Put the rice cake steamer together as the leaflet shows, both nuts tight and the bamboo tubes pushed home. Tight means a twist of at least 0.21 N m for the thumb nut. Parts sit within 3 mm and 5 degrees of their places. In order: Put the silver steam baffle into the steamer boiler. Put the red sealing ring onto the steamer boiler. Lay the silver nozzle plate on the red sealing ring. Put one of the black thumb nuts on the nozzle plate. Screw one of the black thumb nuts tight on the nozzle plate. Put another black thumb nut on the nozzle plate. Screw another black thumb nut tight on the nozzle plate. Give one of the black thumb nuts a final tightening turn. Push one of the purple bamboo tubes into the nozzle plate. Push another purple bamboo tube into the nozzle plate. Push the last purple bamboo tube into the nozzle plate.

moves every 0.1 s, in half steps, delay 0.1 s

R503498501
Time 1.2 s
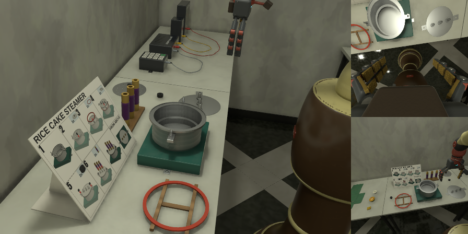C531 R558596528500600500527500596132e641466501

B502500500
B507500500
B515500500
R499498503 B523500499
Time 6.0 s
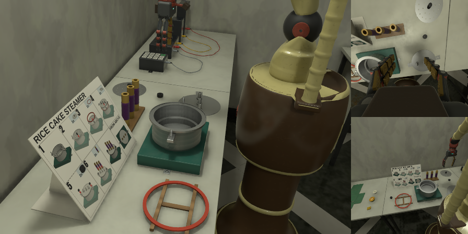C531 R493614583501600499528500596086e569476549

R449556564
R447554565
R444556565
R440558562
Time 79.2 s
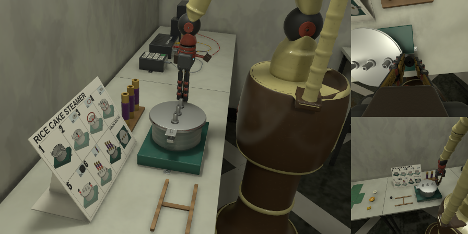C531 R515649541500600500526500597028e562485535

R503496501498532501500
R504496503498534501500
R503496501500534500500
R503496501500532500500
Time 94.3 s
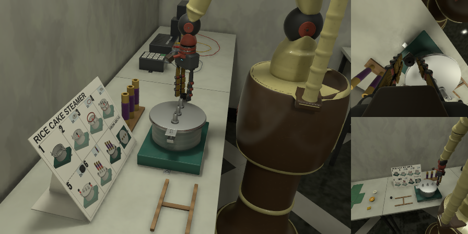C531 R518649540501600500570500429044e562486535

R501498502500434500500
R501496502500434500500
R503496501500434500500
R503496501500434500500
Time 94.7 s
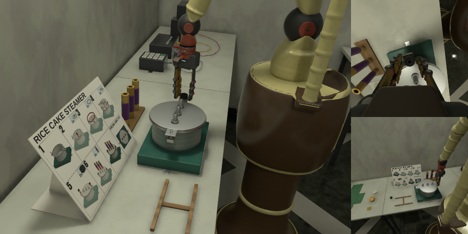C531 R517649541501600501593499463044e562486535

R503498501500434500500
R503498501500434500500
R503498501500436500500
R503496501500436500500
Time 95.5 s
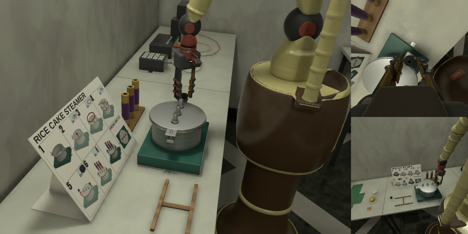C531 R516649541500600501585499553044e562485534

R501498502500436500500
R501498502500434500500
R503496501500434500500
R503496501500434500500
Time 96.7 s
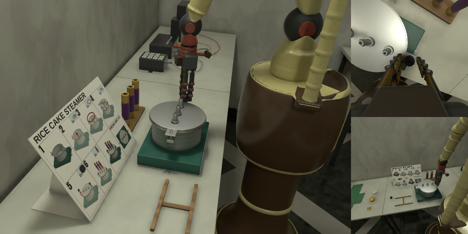C531 R515649540499600501458499591044e562485535

R503498501500488500500
hold
hold
hold
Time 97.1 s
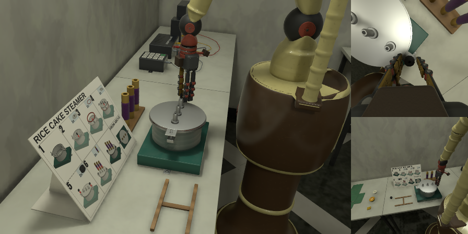C531 R515649540499600501449499586044e562485535

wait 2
R501498502500500500460
R501498502500500500460
R503496501500500500460
R503496501
R503496501500500500460
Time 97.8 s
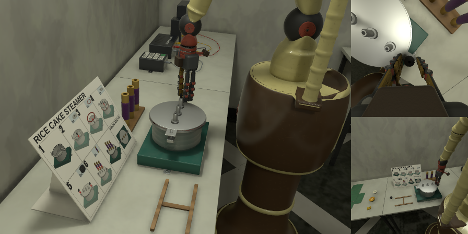C531 R515649540499600501450499586043e561485535

R503498501500500500466
hold
hold
hold
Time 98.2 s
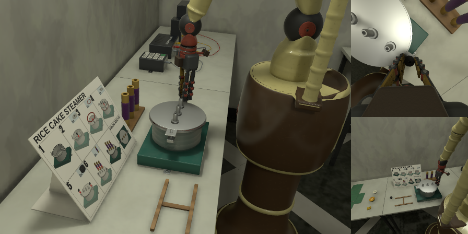C531 R515649540499600501450499586030e561485535

hold
hold
hold
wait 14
R503498501498510501500
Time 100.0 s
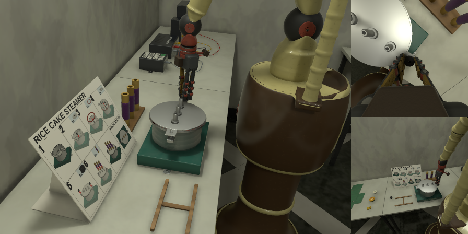C531 R515649540500600501450499586029e561485535

R502498504498540501500
R502498504500568500500
R501496502501582502500
R503496501501584502500
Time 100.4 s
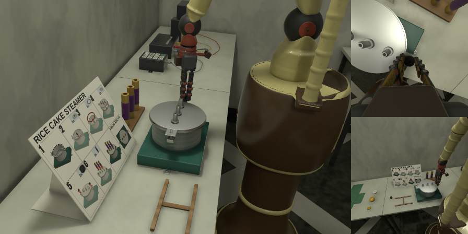C531 R515649540500600501479499598029e561485535

R503496501499586503500
R503496501499586503500
R503496501500584500500
R503496501500584500500
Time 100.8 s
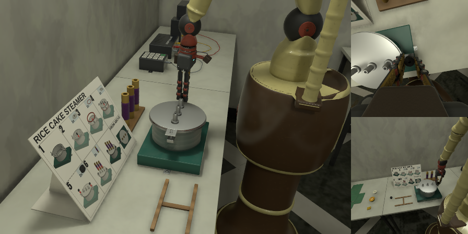C531 R515649541500600501538499592029e562485534

R503496501501586502500
R503496501501586502500
R503496501500584500500
R503496501500584500500
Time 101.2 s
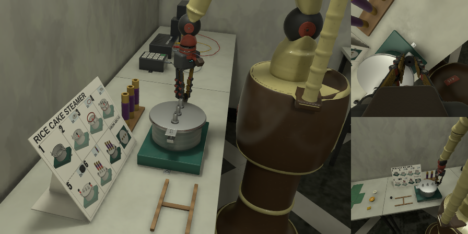C531 R516649541501600501587499548029e561485534

R503496501501584502500
R503496501501586502500
R503496501500586500500
R503496501501584502500
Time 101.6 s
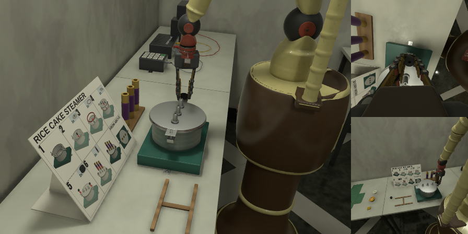C531 R517649541501600501600499498029e562486535

R503496501501584502500
R503496501501584502500
R502496504501584502500
R502496504501584502500
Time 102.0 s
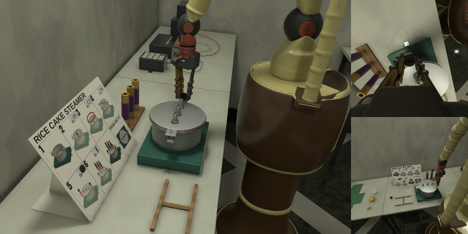C531 R518649540501600500577499437029e562486535

R502496504501576502500
R502496504501546502500
hold
hold
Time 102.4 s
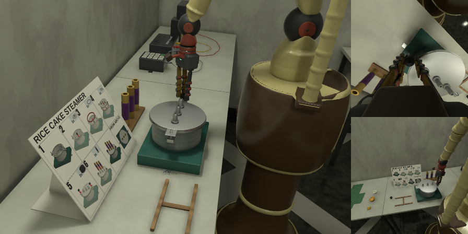C531 R518649540501600500550499414029e562486535

R503498501500500500515
hold
hold
hold
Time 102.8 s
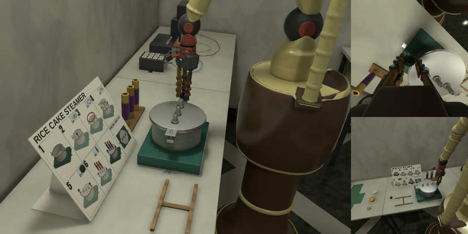C531 R518649540501600500550499413029e562486535

hold
R503496501
hold
hold
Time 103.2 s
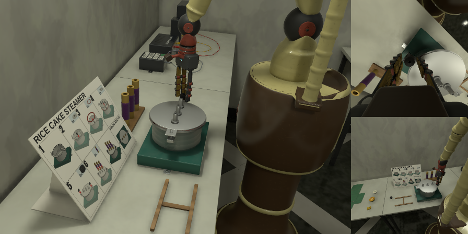C531 R518649540501600500550499414044e562486535

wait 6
R503496501500492500500
R503496501500470500500
R501498502500448500500
R501498502500436500500
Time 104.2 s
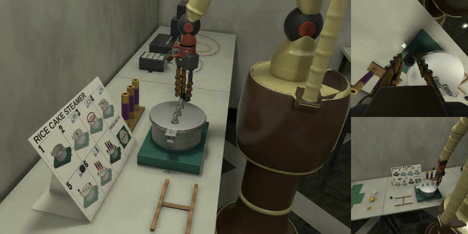C531 R518649540501600500561499421044e562486535

R503498501500434500500
R503496501500434500500
R504496503500434500500
R504496503500434500500
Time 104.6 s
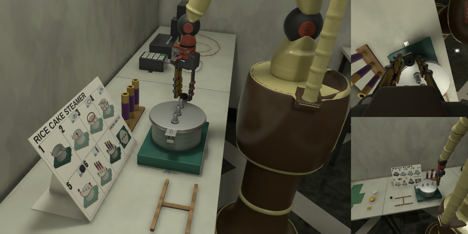C531 R518649540501600500588499452044e562486535

R503498501500434500500
R503498501500434500500
R503498501500434500500
R504496503500436500500
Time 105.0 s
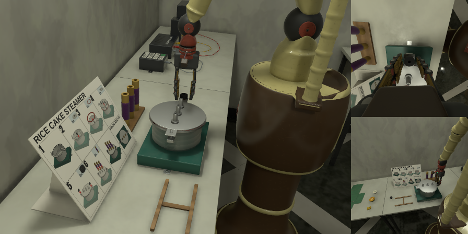C531 R517649541501600501600499497044e562486534

R504496503500436500500
R501496502500434500500
R501498502500434500500
R503498501500434500500
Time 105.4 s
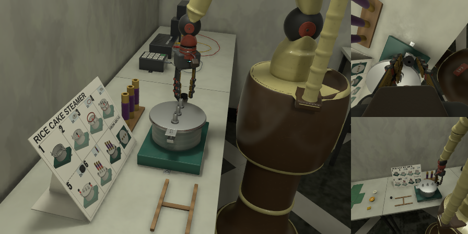C531 R517649541500600501591499542044e562486534

R503496501500436500500
R503496501500436500500
R503496501500434500500
R503498501500434500500
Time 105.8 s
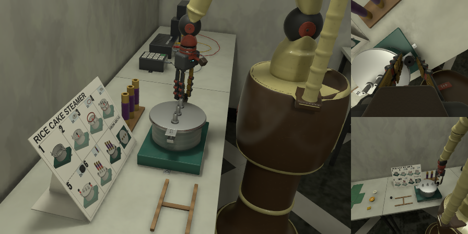C531 R516649541500600502563499578044e562485534

R501496502500434500500
R501496502500434500500
R501496502500434500500
R503498501500436500500
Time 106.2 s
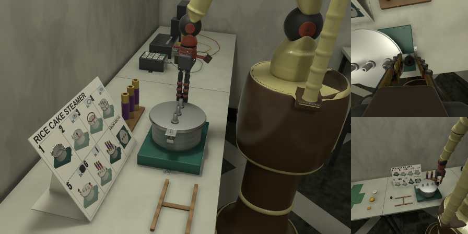C531 R515649541500600501515499599044e562485534

R503498501500436500500
R503498501500434500500
R503496501500434500500
R503496501500442500500
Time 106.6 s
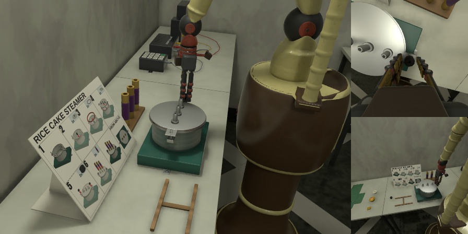C531 R515649540499600501469499595044e562485534

R503496501500466500500
R501498502
hold
R503498501
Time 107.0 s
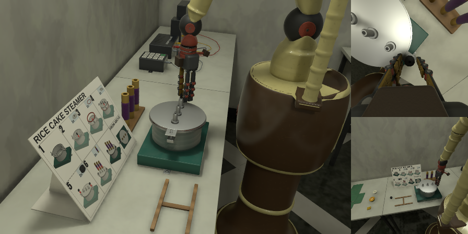C531 R515649540499600501450499586044e562485535

hold
hold
hold
R504496503500500500460
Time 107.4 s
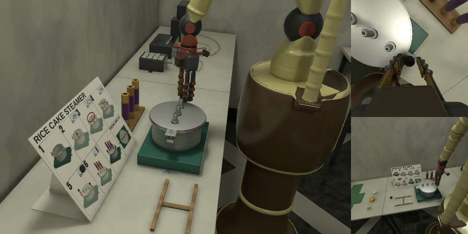C531 R515649540499600501450499586044e561485534

R504496503500500500460
R503496501500500500460
R503498501
hold
R501498502498500501460
hold
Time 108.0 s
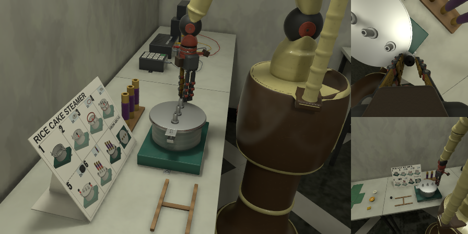C531 R515649540499600501450499586030e561485535

hold
hold
hold
R503496501
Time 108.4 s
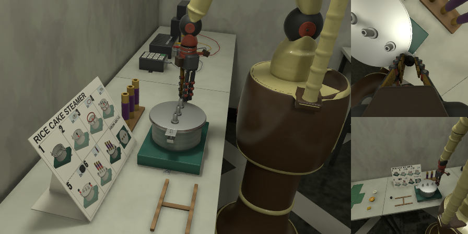C531 R515649540499600500450499586029e561485535

hold
hold
hold
hold
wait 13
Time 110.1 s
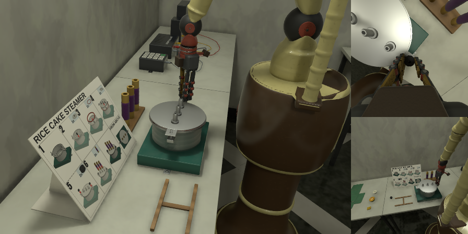C531 R515649540499600501450499586029e562485535

hold
R503496501500510500500
R503496501500540500500
R503496501500568500500
R503496501500582500500
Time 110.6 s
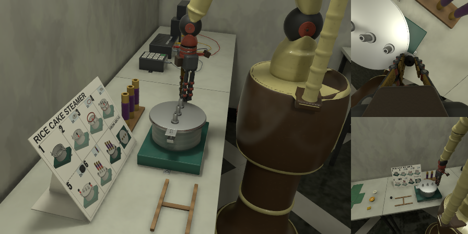C531 R515649540499600501473499596029e562485535

R503496501500584500500
R503496501500584500500
R501496502500584500500
R501496502500586500500
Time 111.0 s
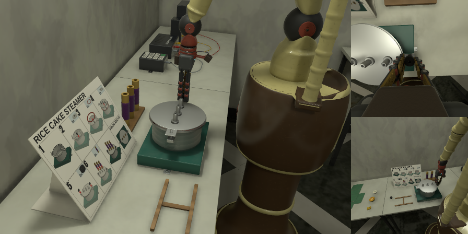C531 R515649541500600501524499597029e562485535

R501496502500586500500
R501496502500584500500
R501496502500584500500
R503496501500586500500
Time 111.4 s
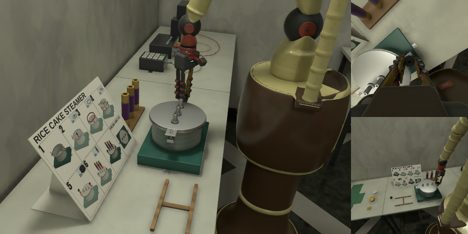C531 R516649541500600501579499561029e561486535

R503496501500586500500
R503496501500584500500
R503496501500584500500
R503496501500584500500
